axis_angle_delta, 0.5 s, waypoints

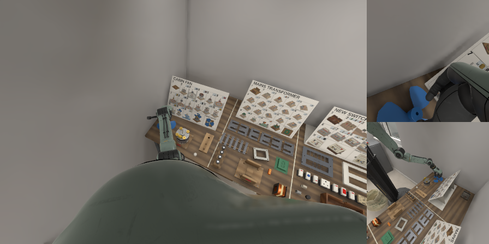R 736 -83 66, -1 0 -100, 96 -30 -1, 26, tips 19 25 149, 20 87 150, 8 53 89, -14 49 80. Base. Head -17 57. Camera 97 -21 1001, 52 -16 -84, -30 -95 0

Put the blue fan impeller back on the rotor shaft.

position: 0.1 0.0 -3.6; rotation: 0.30 -0.95 -0.10 0.7; gripper: 2.6; thumb: 0.0 0.0 0.0; index: 0.0 0.0 0.0; middle: 0.0 0.0 0.0; ring: 0.0 0.1 -0.1
